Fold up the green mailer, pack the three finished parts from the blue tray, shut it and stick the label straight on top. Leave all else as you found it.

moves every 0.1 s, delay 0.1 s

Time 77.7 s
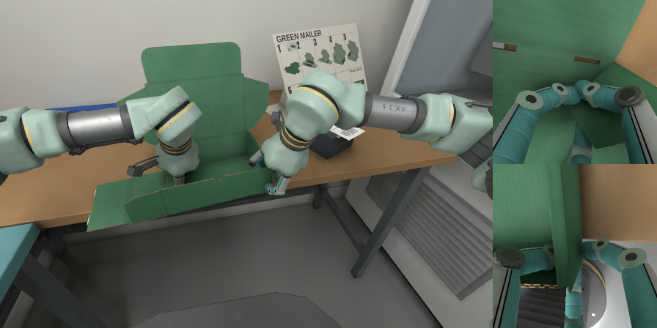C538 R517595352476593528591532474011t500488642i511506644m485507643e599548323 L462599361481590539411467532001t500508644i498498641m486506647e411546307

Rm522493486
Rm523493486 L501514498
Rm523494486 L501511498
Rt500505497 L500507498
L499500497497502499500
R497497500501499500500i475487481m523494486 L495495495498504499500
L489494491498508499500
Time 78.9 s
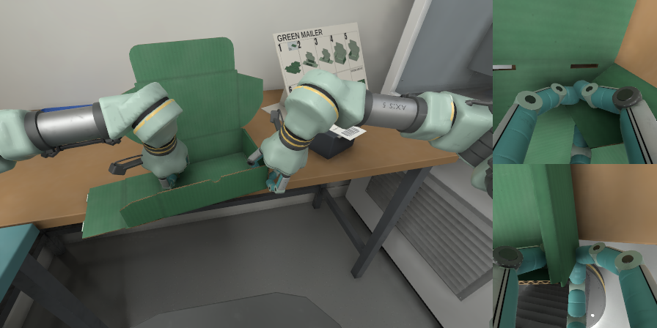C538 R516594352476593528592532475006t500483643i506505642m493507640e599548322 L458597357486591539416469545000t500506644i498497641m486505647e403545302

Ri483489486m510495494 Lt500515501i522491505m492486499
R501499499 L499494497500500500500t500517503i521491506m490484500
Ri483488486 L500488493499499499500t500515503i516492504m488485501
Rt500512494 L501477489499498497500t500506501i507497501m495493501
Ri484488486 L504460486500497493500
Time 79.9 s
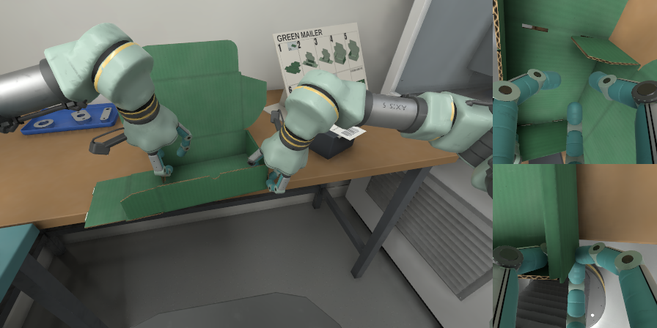C538 R516594352476593528592531475006t500484643i505505642m493506640e599548322 L463577353504592539410487541034t500525647i522488646m478487646e400539299

Rt501513493i485486486m508495495 L556489529491498464500t500501501m499500501
L557494531491499465500t500503501
L557498531491500467500t500501500i501499500
L558500530492500472500
Rt501514492i485485486m507494496 L559503528495500480500
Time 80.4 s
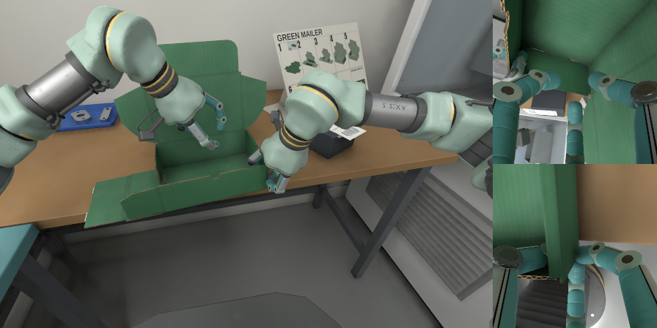C538 R516594352476593528592531475006t500483643i506504642m493506640e599548322 L490571365551582528416540536033t500525647i522488647m478488647e414556308

L557505525497500488500
L549506519
L537504513
L521502507501499499500
Rt501515491i486484485m506494496
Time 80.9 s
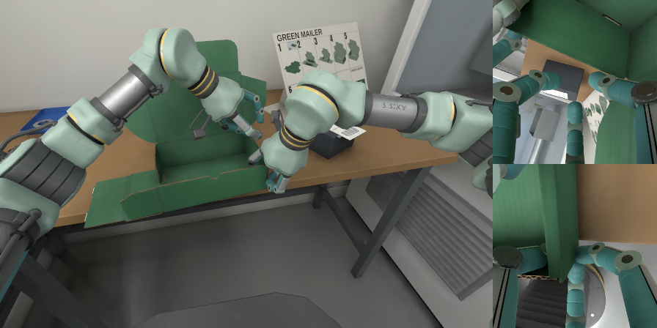C538 R516594351476593528592531475006t500483643i506504642m493506640e598548322 L510573374562575524422553534034t500525647i521488646m478488647e429558313

hold
hold
Rt501516491m505495497
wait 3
L498498498
Rt501517490i486483485m504495497
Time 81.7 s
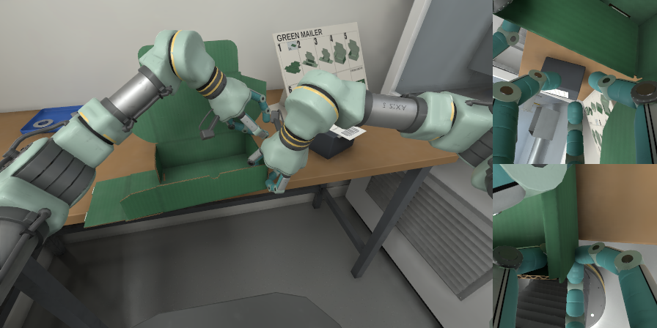C538 R516594352476593528592531475006t500483643i506504642m492505640e599548322 L512573375562574525422553534034t500525647i521488646m478488647e431558314

hold
hold
Rt501517490i487482485m503496498 L497501499t500501500i501499500m499499500
L496504499500501500500
L496509499
Rt501518489m502496498 L497511499
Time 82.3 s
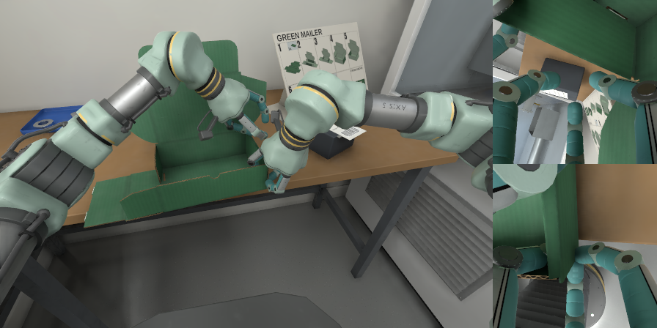C538 R516594352476593528592531475006t500483643i506504642m492505640e599548322 L511574375562574525423553534035t500526647i522487647m478487647e431559313

L499513499
L500513499
L501514498
L502513498t500507502
Lt500510504
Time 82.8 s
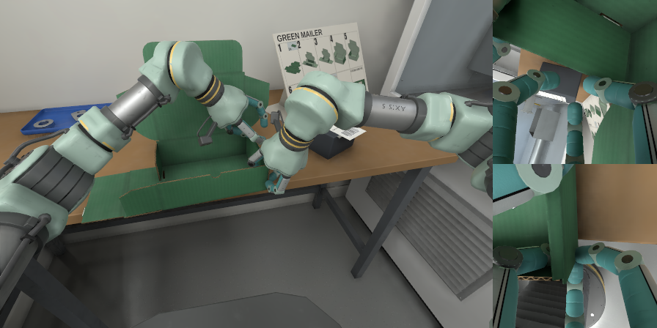C538 R516595352476593528592531475006t500484643i505504642m491505640e599548322 L511577376562574526423553535030t500518643i522487647m478487647e430562313

Rt501518489i488480485m502497499 Lt500513505
L503510497t500516506
Lt500518507
L502510497t500520507
Lt500522507
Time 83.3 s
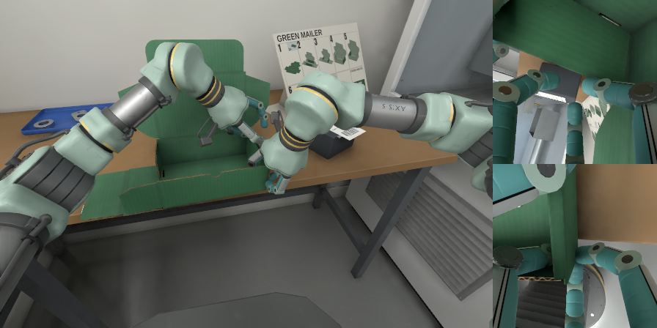C538 R516595352476593528592531475006t500484643i505504642m491505641e599548322 L511577376562574526423552536030t500517643i522487647m478487647e430562314

Lt500523507
Lt500524507
Rt501518489m501497499 L500511498t500525507
L499511497t500527507
Rt501518489 L497510497t500528507
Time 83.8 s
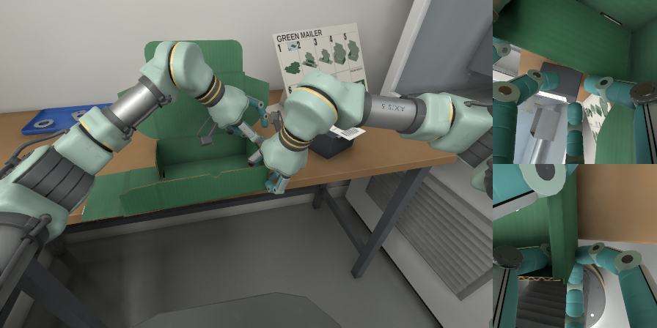C538 R516595352476593528592531475006t500484643i505504642m491505641e599548322 L511577376562574526423552536032t500520644i522487647m478487647e430562314

L496510497t500528507
Rt501510495i492492494m501498500 Lt500529507
R498497499t500501500i499500500m501500500 L497511498t500529506
Rt500499500i501501500m499501500
Rt500498500i503501500m498501500 Lt500528505
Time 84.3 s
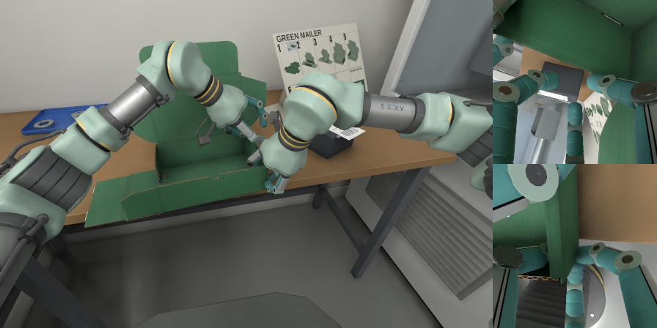C538 R516595352476593528592531475008t500483644i506505642m491506641e598548323 L510576375562574526423553536034t500523646i522487647m478487647e429562314

Rt500497500i504501500m496501500
Rt500490501i513506502m490505502
Rt500481502i521511503m484509504
Rt500484502i519510503m484509504
Rt500492501i513507502m488507503 Lt500527504
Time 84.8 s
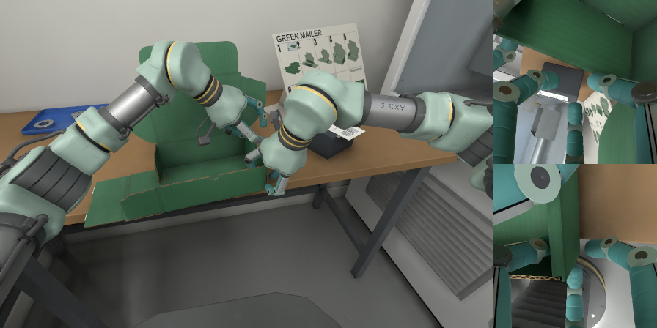C538 R516594352476593529591532475037t500468645i521513645m479512644e598548323 L510576375562574526423553536034t500524646i522487647m478487647e429562314

Rt500499501i507503501m493504502
hold
Rm498502501
hold
Rm499501500
R499499499
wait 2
R499498499 L497506499
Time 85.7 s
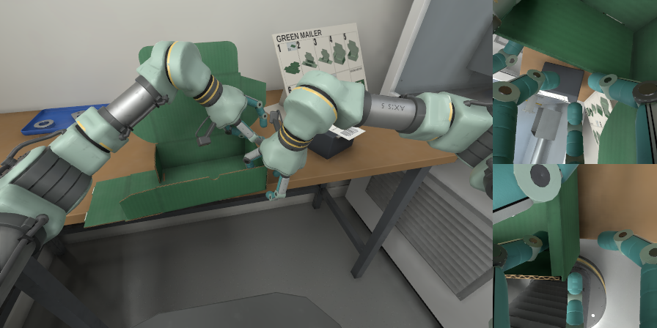C538 R516594352476593528591532475055t500464647i531517646m469518647e598548323 L510576375563574526423553536035t500524645i522487647m478487647e429562314

L495501498t500526504
L487492494498500500500
L478485488498501500500t500522504
R499499499 L462481481499502502500t500515503
L447480473501503506500t500512501i504498500m496498500
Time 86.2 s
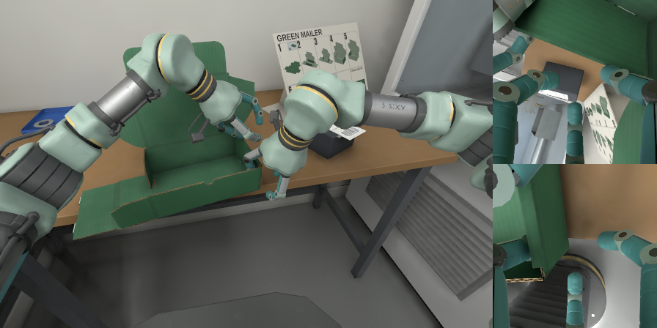C538 R516594351476593528591532475056t500464647i531517646m469518647e598548322 L506573373562574524423553536046t500542649i522487647m477487647e426560313

L439483465505506514500t500501499
L439487459508510523500t500491498i507496500m493496500
L440491456510514531500t500487497e462460479
L441494454511516536500t500494498i508496500m492495500
L442496452511518538500i506497500
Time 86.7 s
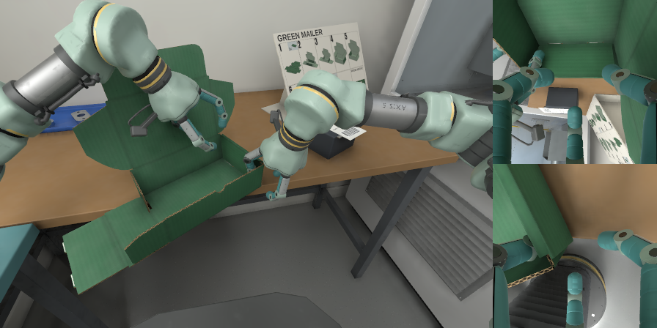C538 R516594351476593528592532475055t500464647i531517646m469518647e599548322 L482568358543586526417527549054t500538647i529483647m471483647e408550305

L445498449510519537500i504498500m496498500
L454503443507521533500t500507500i508496500m493496500
L465508437504523528500t500503500i503498500m497498500
L476512431500525523500t500510500i509494500m491494500
L484515429497526519500t500503500i503498500m497498500
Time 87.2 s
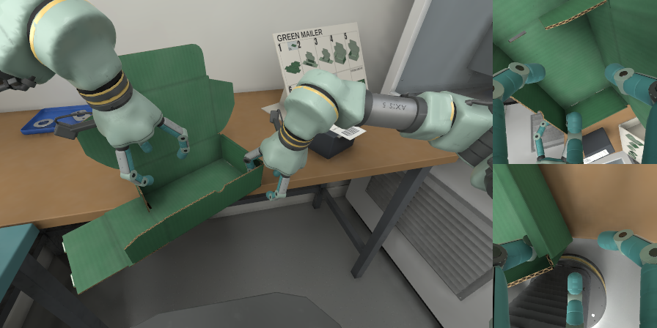C538 R516594351476593528591532475055t500464647i531517646m469518647e599548322 L460570333506595530436481575071t500544647i538478647m462478647e393532291

L489524432495525516500t500510500i509495500m491495500
L492534440495523513500t500511500i510495500m490495500
L493550456496519510500i509495500
L494560472497514506500
L495556485498509503500
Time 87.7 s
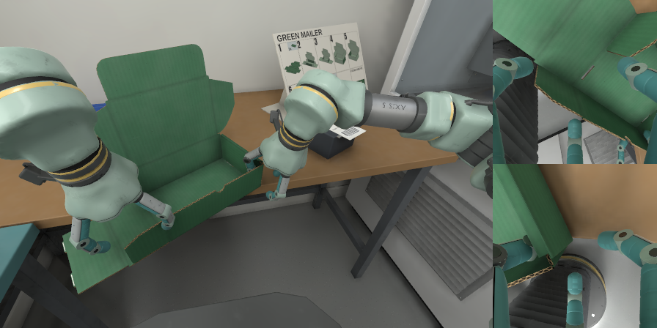C538 R516594351476593528592532475055t500464647i531517646m469518647e598548322 L456586311497597525466475591098t500558647i549472647m451472647e388536289

L497544491499506502500
L498525495
hold
L500503498
hold
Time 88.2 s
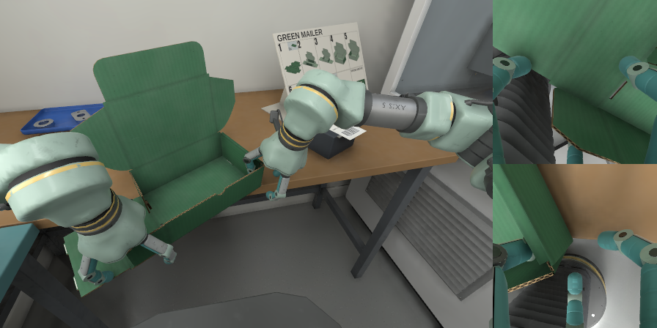C538 R516594351476593528592532475055t500464647i531517646m469518647e599548322 L455598309497597524471476593099t500558647i550471647m450471647e387543290

hold
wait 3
L501499501
hold
hold
hold
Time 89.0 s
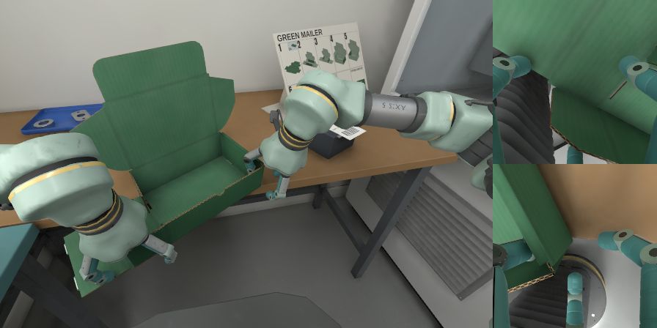C538 R516594351476593528592532475055t500464647i531517646m469518647e599548322 L455598309497597524471476593099t500558647i550471647m450471647e387543290

hold
L501496500500499500500
L502493501500497500500
L505488505500493500500
L506484508500489500500
L505485512500485500500
L502489516500484500500
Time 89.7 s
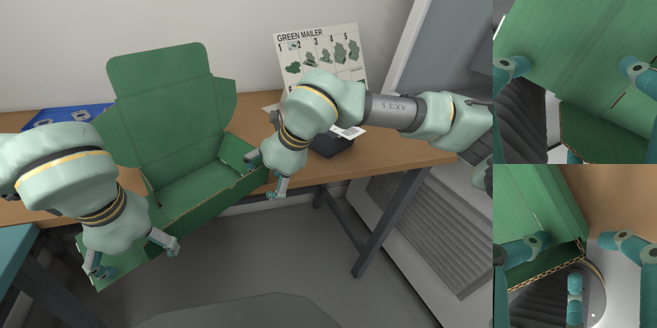C538 R516594351476593528592532475055t500464647i531517646m469518647e599548322 L456595311495597524463476590099t500558647i550471647m450471647e391540292

L496493519500491500500
L490496522500501500500
L487498522500509500500
L487499523501513500500
L488499523501514500500
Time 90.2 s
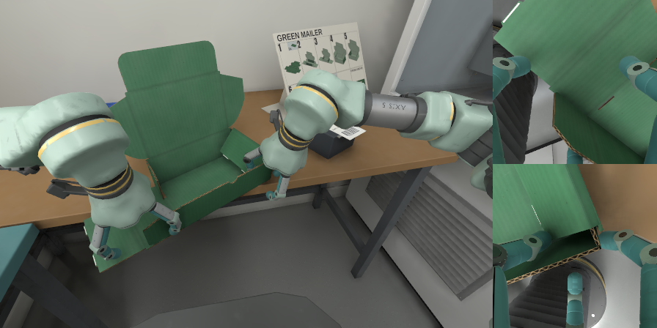C538 R516594351476593528592532475055t500464647i531517646m469518647e598548322 L454593319493597523458477588100t500558647i550471647m450471647e390539291

L490500524501514500500
L491500524500513500500m500500499
L493500525500513500500
L494499525500512500500
L495499523501512500500
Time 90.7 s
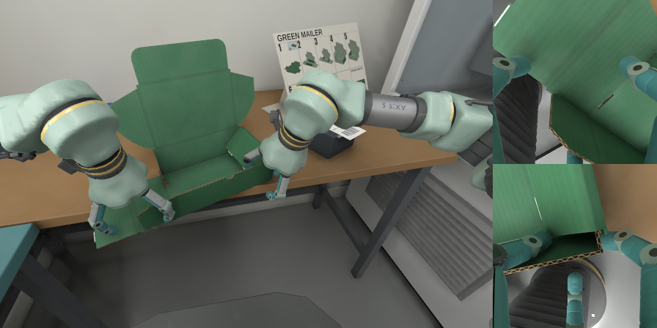C538 R516594351476593528592532475055t500464647i531517646m469518647e599548322 L450593330499597524478477595100t500558647i550471647m450471646e387540289

Rt500500499 L496499519501510500500
Ri501500501 L497499513501507500500m499501500
L498498507
Rt500501500 L499498503
hold
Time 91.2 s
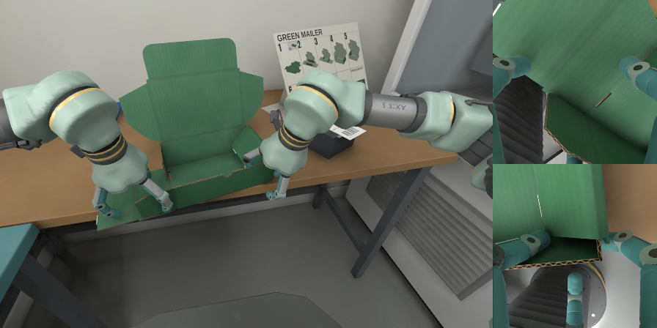C538 R516594351476593528591532475056t500463646i530518646m469518647e599548322 L449593337501597524489476596100t500558647i550471647m450470646e387541289

Rt500502500
Ri503499500 L500499499500500500500
Rt500503500 Lm500502501
hold
Ri504499501 L502494496
Rt500503500 L504487492
L505472488
L505457487
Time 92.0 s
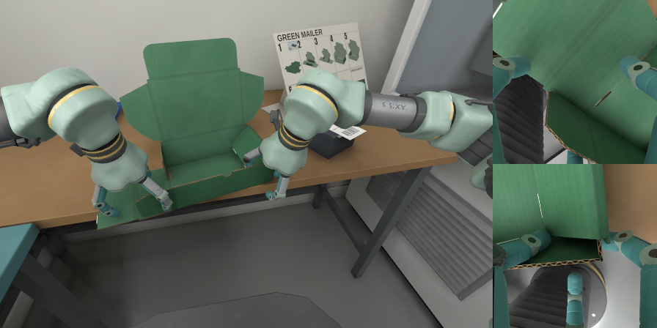C538 R516594351476593528591532475056t500464647i530519647m469518647e599548322 L449591336501597524489476596100t500558647i550471647m449471647e387539288

L505448496501495499500t500495500i496502500m499499500
Rt500503499i503498500 L505450510503486496500
L505462526504475494500t500489500i490506500
L504480539506466492500t500491500i490506500
L505494546507461491500i490506500
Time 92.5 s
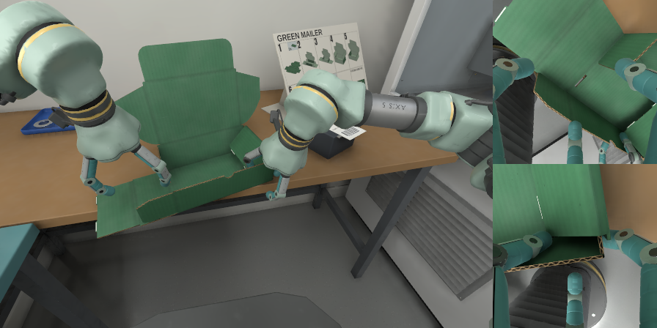C538 R516594351476593528591532475056t500465646i533518647m469518647e598548322 L451573339501596528471474592091t500550647i544475647m449471647e392530289

Rt500501500 L505504549508459490500t500493500i490506500
Ri500499500 L505513545508462491500t500489500i489506500
L504524537507469492500t500488500i490506500
Rt500501500 L503534525505479495500t500489500i495503500
Rt500500499i499499500 L501540513i496502500
